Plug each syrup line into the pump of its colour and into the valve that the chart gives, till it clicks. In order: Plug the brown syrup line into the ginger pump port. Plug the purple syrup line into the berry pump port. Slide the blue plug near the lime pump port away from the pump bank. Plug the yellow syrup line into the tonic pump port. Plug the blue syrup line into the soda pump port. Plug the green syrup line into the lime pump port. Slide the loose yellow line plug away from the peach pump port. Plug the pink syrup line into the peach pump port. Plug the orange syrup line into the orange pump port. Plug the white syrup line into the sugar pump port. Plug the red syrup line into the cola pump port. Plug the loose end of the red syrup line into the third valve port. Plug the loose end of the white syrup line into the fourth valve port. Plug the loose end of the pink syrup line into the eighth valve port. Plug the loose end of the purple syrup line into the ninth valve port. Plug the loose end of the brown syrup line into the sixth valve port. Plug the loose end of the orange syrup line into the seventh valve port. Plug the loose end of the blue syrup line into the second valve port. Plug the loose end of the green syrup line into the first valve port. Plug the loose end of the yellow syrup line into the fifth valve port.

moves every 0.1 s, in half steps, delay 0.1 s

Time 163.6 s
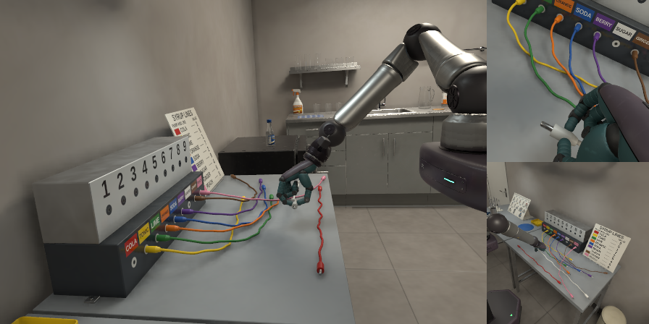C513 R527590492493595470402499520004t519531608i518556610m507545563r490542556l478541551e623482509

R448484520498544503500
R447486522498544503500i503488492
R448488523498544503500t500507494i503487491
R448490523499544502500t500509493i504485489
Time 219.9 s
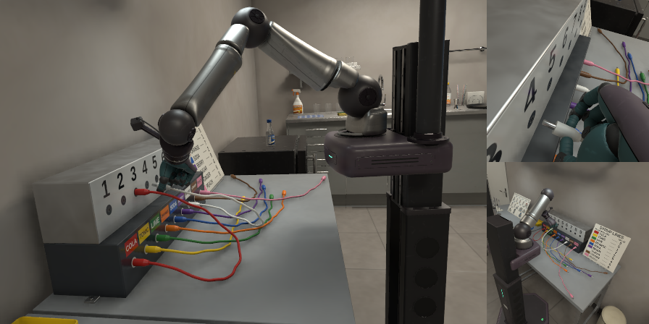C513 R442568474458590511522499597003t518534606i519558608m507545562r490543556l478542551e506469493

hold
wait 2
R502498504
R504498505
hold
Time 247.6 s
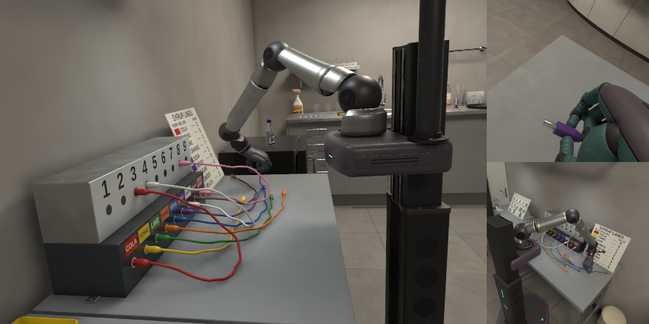C513 R510596615501596528600499498002t517534605i518558607m506544564r490541557l479540552e530483564

R467440442504468501500
R460434430504462501500
R459434424504458501500
R459440424503458502500
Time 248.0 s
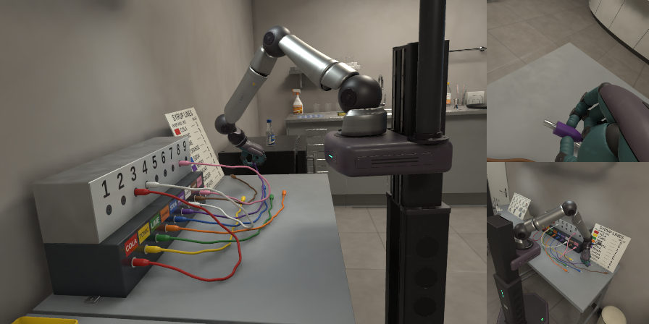C513 R504585605494595530598500518003t517534605i518558607m506545563r490542556l478541551e530472557

R459446424505458503500
R459454424505458503500
R459462424505458503500
R456468425503458502500
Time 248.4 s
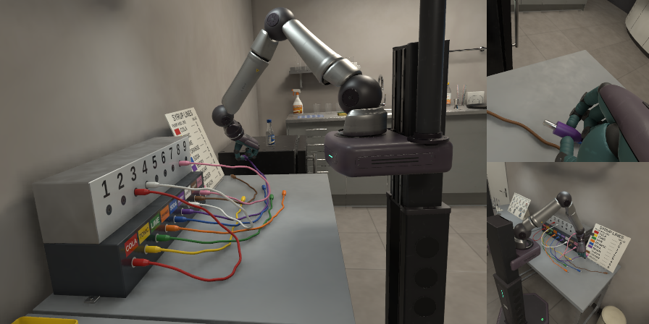C513 R495576591485594530590501544003t517534605i518558607m506545563r490542556l478541551e531460546

R456472425503458502500
R456476425505458503500
R458480426504458505500
R456482425504458505500
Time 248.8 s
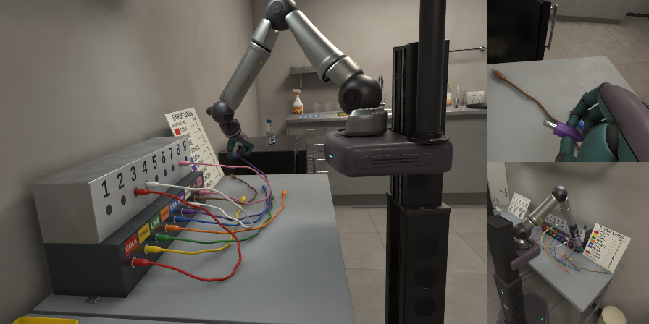C513 R487571578475593527575501566003t517534605i518558607m506545563r490542556l478541551e532454538

R455484427502458504500
R455484427504458505500
R458484426504458505500
R455484427504458505500
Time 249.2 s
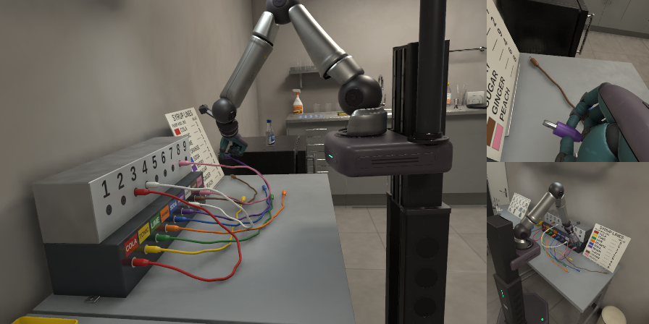C513 R478568564466592521555501584003t517534605i518558607m506545563r490542556l478541551e532450531

R447486431502458504500
R437492443502462504500
R426500460502468504500
R422506479502476504500
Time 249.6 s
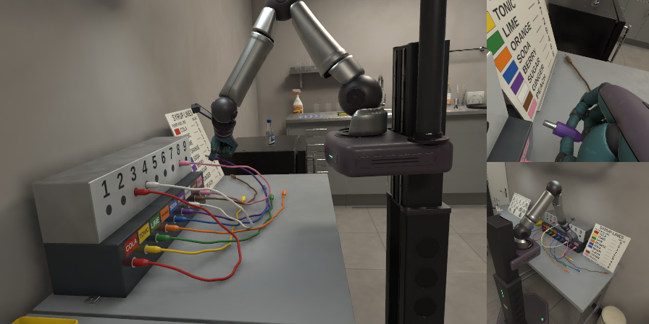C513 R467566552460590514532500595003t517534605i518558607m506545563r490542556l478541551e531448526

R430508496501486503500
R448508506499492502500
R472504505
hold
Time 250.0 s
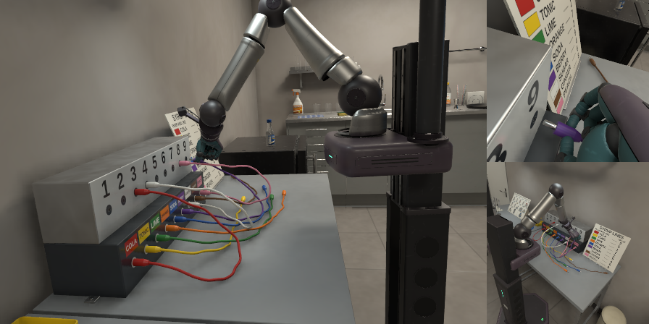C513 R455568550458590510523500597003t517534605i518558607m506545563r490542556l478541551e526452527

hold
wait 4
R503498502
hold
hold
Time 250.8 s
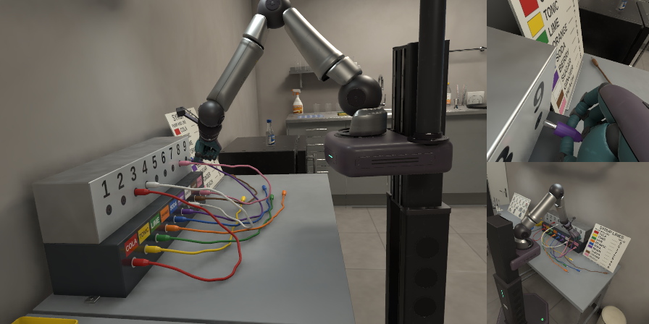C513 R455568551457590510523500597003t517534605i518558607m506545563r490542556l478541551e525453527

hold
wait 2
R496500499
R491500499
R490500501
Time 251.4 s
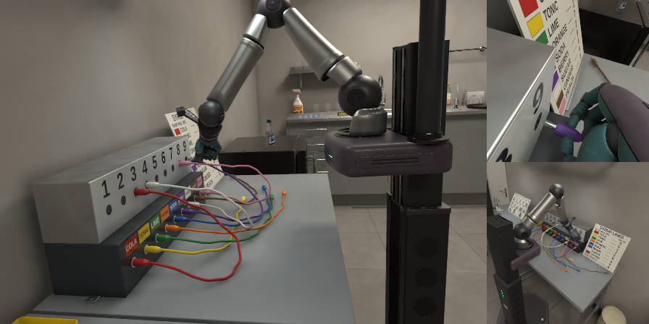C513 R454568551457590510523500597003t517534605i518558607m506545563r490542556l478541551e525453527

R493496500
R494492501t504516492i504483489r500501499
R497490501502502501500
R497488501502504501500
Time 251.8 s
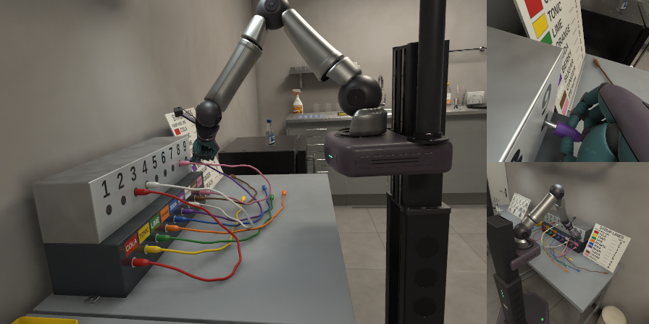C513 R453568551457590510523500597003t518534606i518558607m506545563r490542556l478541551e525454527

R494486501500506500500
hold
hold
hold
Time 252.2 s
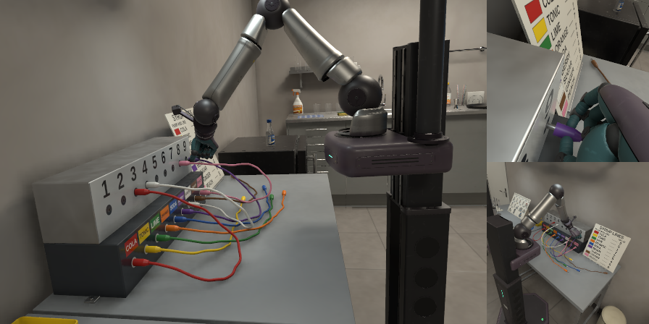C513 R452566551458590511525500597003t518534606i518558607m506545563r490543556l478541551e524454527

hold
R494494501502506501500
R491494503502512501500
R485494504502514501500
R485496504501514503500
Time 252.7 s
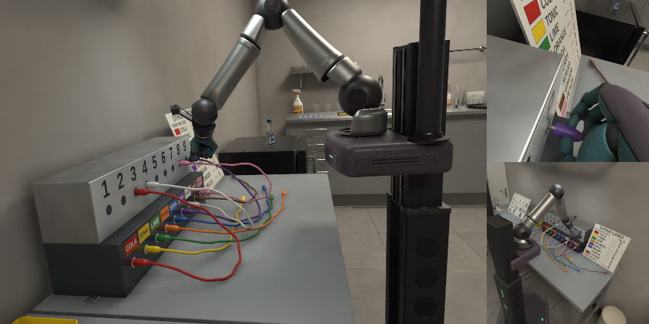C513 R451566551458590513528499596003t517534606i518558607m506545563r490543556l478541551e523454527

R482494505499512504500
R482496505501512506500
R479496505501510506500
R482496505501506506500
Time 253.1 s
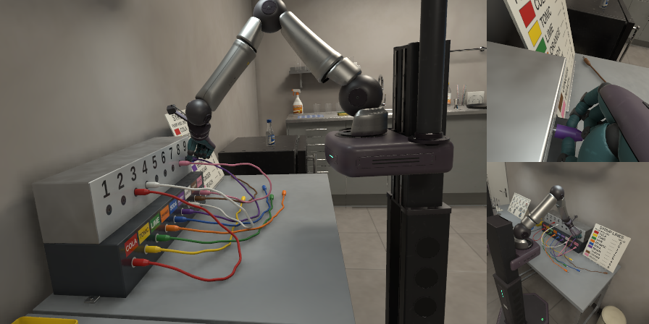C513 R449566551458589516536500593003t515534606i518558607m506545563r490543556l478541551e521456526

R485496504501504506500
R488496504503500507500
R495496504503490507500
R501498503503480507500t505516491
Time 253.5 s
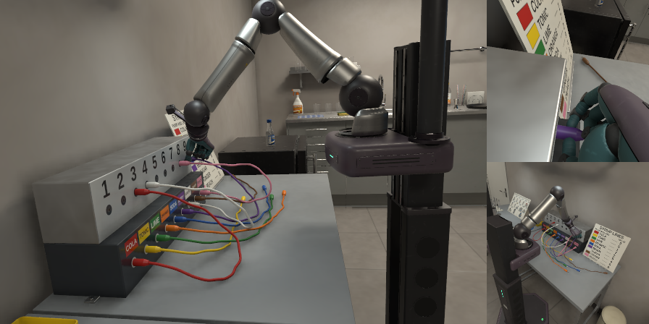C513 R449566552456588519539500592003t514534606i518558607m506545563r490543556l478541551e520457526

R501498503501482506500
hold
hold
hold
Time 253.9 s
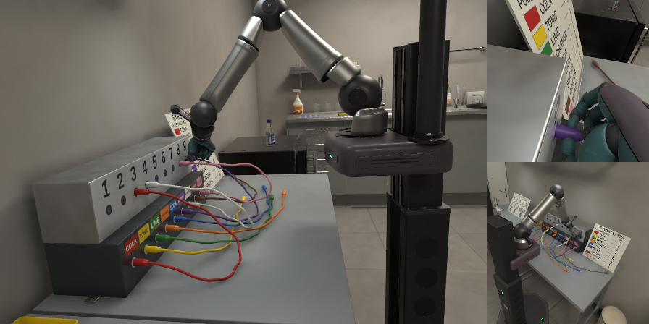C513 R449566552452586515530500595003t515534606i518558607m506545563r490543556l478541551e522455526

R502498501500496500500
R506500502500492500500
R507500500500492500500
Rt503513494i503487493
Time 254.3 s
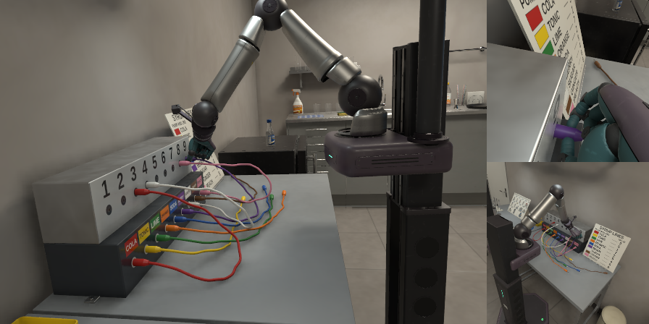C513 R449566552452586514527500596003t516534606i518558607m506545563r490543556l478541551e523455526

Rt500505498i501495498
Rt499499500i500501500
Rt499497500i500503500
Rt499495500i499504500
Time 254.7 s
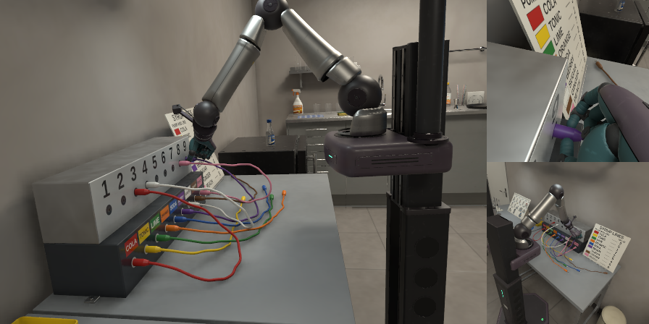C513 R449566552452586513526500596005t516532607i518560608m506545563r490543556l478541551e523454526

Rt500492500i499508499m500499505r500500503l500500503
Rt501495500i499507500m500500506r500499504l500499503
Rt501498499m500500506r500498507l501498506
R503494499t501501500i500501501m500500506r500499504
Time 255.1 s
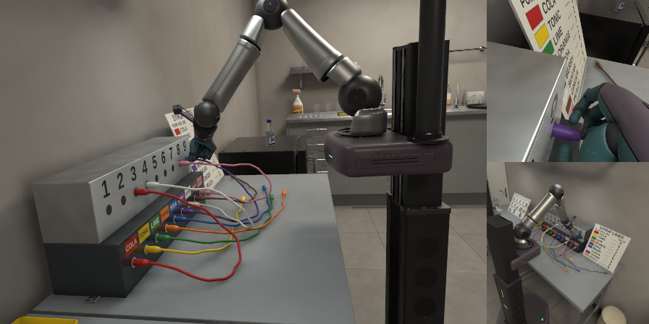C513 R449566552452586513526500596016t516525607i517568607m506544568r490542559l478541554e523454526

R512474501500502500500t501501500m500499505r500501503l500500503
R524452504500504500500t501505500i500495500r500499504l500500503
R535452533i501495500
R541470568499502497500i501495500r500499502
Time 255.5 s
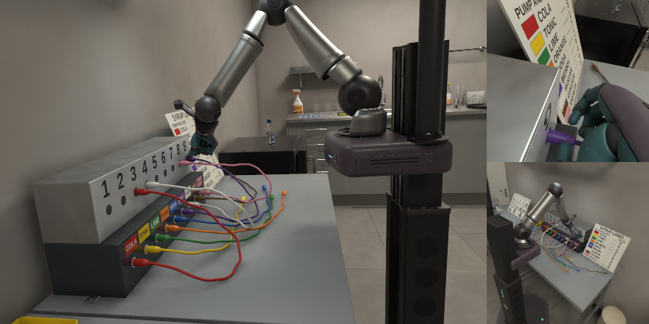C513 R452561552452586514528500596011t517528606i517565608m506543574r490541565l478539559e526451525

R541500597498500496500t500502500i500495500
R538520612498498496500i500495500
R537530617498496496500t500502500i500495500
R536534618499496497500t500503500i501494500
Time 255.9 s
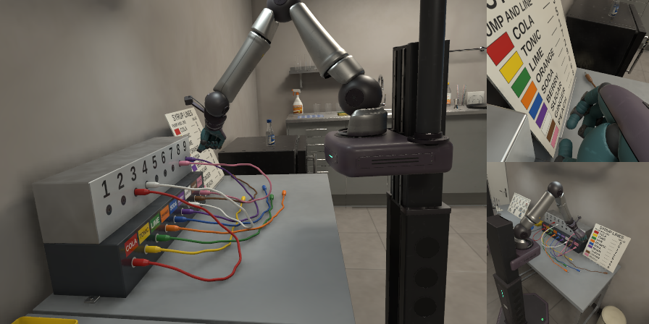C513 R459561569454588513527500596005t517531606i518559608m506543574r490540566l479539560e532449530

R535534617499496497500t500504500i501494500
R535534617499496497500t500504500i501494499
R536532615501496496500t500503500
R536532615501496496500t500503500
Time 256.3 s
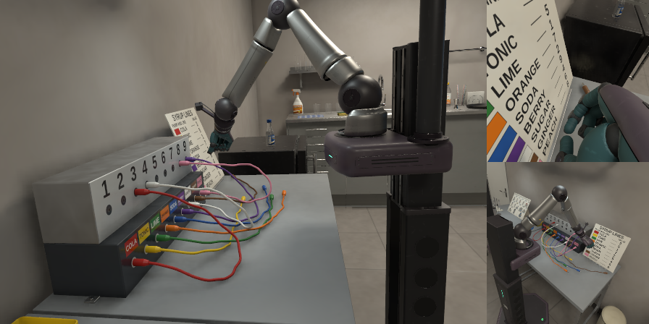C513 R464568591455589511525500597000t517536607i519552608m506543574r490540566l479539560e533453539

R536532615499496497500t500503500i500499500
R535532617499496497500t500504500
R534534614499496497500t500505500e510544560
R532538610499496497500t500501499e509550562
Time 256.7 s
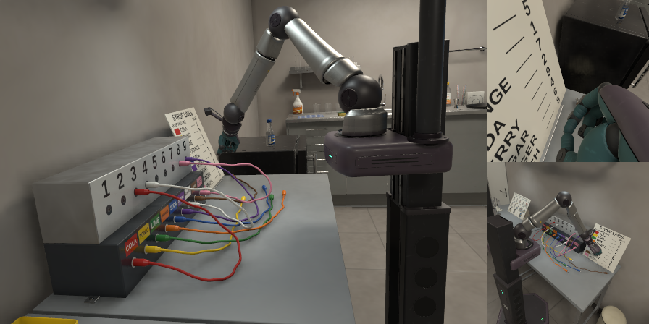C513 R470574612457590509522500598000t517539607i519552608m506543574r490540566l479539560e534459549

R530550599499496497500t501505497i501494497m500500499r500500499l500500499
R526562587t502511492i502489492m500500497r500500497l500500497
R519578561501498498500t503517488i504484488m500500497l501500497
R513588538501498498500t503518488i503484488m500500497r500500497
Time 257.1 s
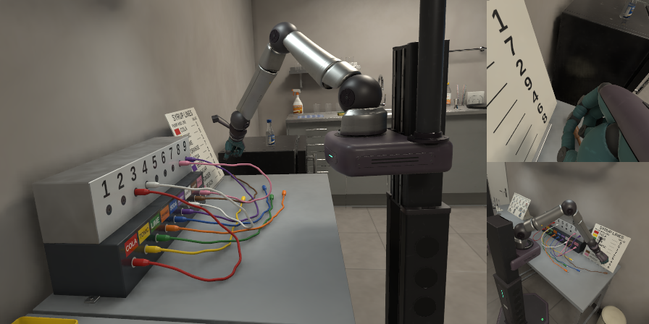C513 R475584631459591508520500598000t517540606i520550607m506543572r490540564l478539558e535469559

R507594514501498498500m500500497r500500497l501501498
R505592503m500500497r500500497l501501498
R507578497501500498500m500500497r500500497l500500498
R513558494m500500497r500500497l500500498
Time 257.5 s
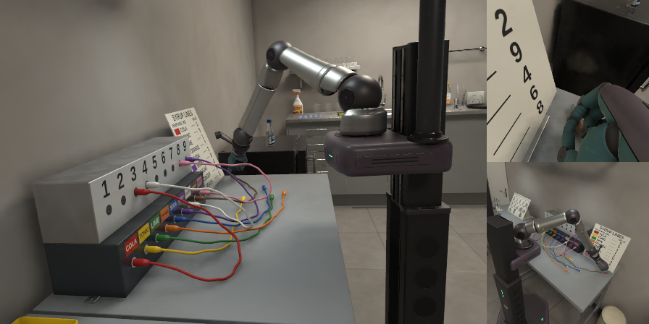C513 R477602634460591507518500598000t517541606i520550607m506543568r490540561l479540555e533482566

R531530490501500496500m500500497l500500498
R550512483499500494500m500500497r500501498l500501498e524492511
R561498481498500492500m500501498r500501498l500501498e529478507
R563492482498500492500
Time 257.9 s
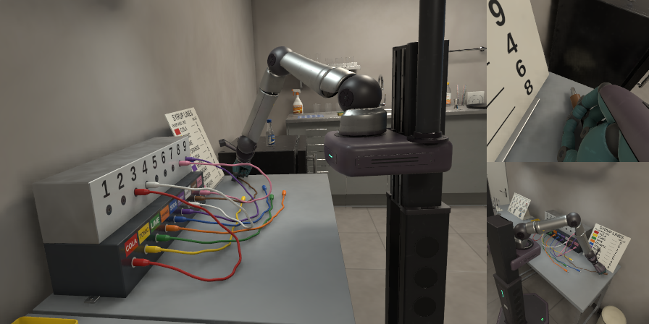C513 R483607632463592507518500598000t517541606i520550607m507543564r490541558l479541552e534487569

R543470490498506492500t502510494i502492493m500500502r500500501l500500501
R523448498498514496500t500497498i499506498m500500506r500501505l501499504
R510444507499524497500t500488500i498516500m500499509r500499505l501498507
R511454512499534497500t500486502i498516501
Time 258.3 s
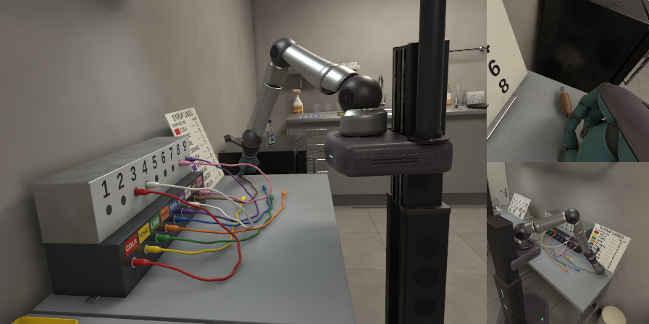C513 R490602631467594508524500597000t517540605i519553606m507544568r490541560l479540554e536480567

R513464516499540497500t500489503i498511502m500500505r500500502l500499504
R515468517498544499500t500495501r500500502
R513474516498544499500r500500502
R512478515498544496500t500499499r500500502
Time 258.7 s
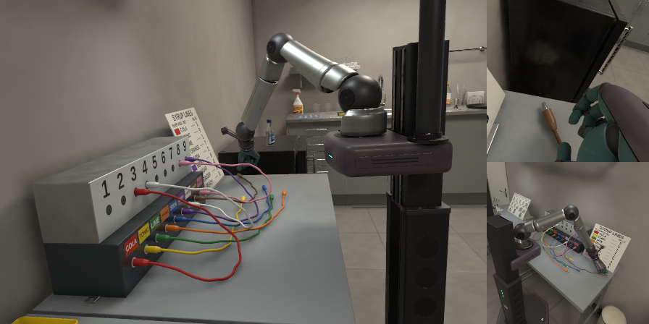C513 R492595635471594516547500588014t517527607i517567608m507543574r490540564l479539559e533477563

R509484516498544496500r500500502
R506488516498544499500
R505494518498544499500
R503500517498544499500
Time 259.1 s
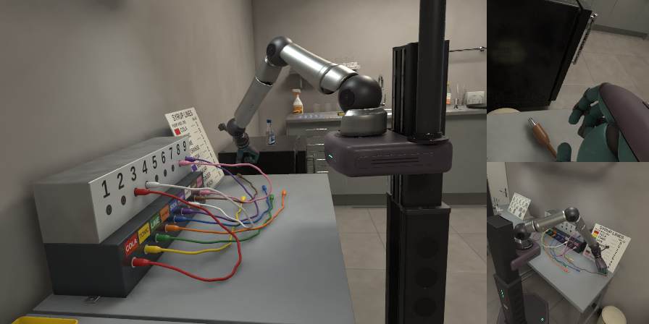C513 R494593638477595522570500572015t517526606i517568608m507543574r490540566l479539560e533479564

R502504516498542499500
R502506516498542499500
R501508517497544498500
R499512516497544498500
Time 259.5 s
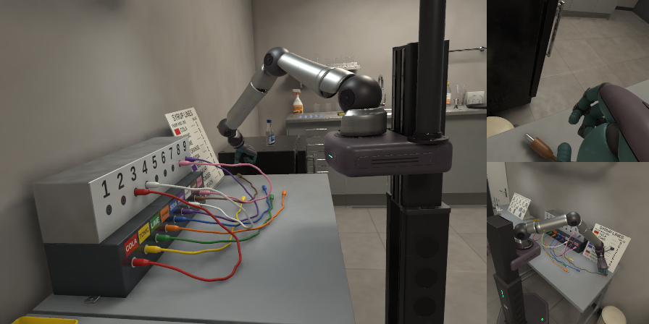C513 R494594642485595526587500550015t517526606i517568608m507543574r490540566l479539560e530487567

R499518516498542499500
R499522516498540499500
R501530513498532499500
R503534507500522500500
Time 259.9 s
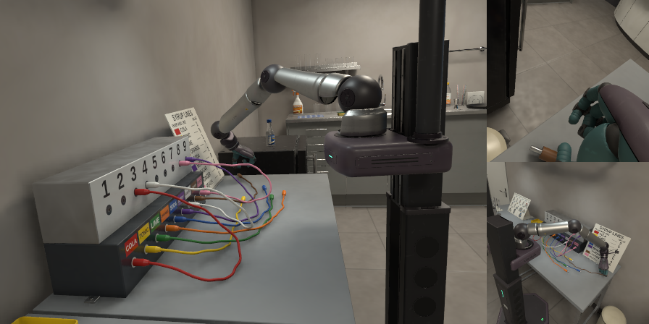C513 R494597645493596527597500526015t517526606i517568608m507543574r490540566l479539560e527501569

R502526501500512500500
hold
hold
hold
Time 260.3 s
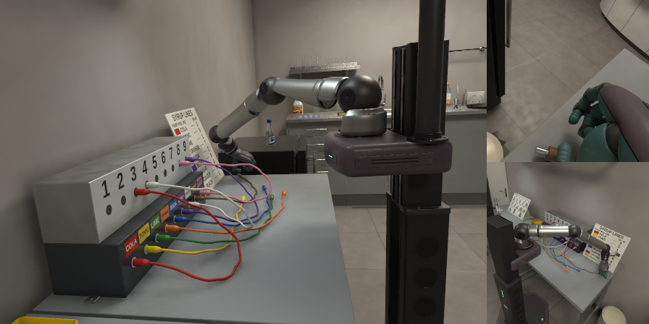C513 R494602646495596527598500518015t517526606i517568608m507543574r490540566l479539560e525511569

R503498499
R501498498500498500500
R494494498500494500500
R485490497502488501500
R475492498502482501500
R472498498500478500500
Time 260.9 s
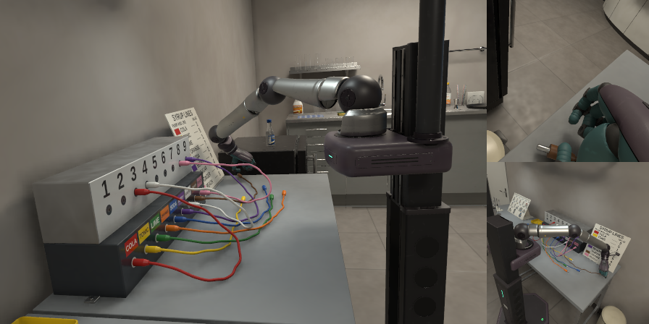C513 R493601646494596527598500521015t517526606i517568608m507543574r490540566l479539560e525510569

R475502498500480500500
R481504499500486500500
R489502498
hold
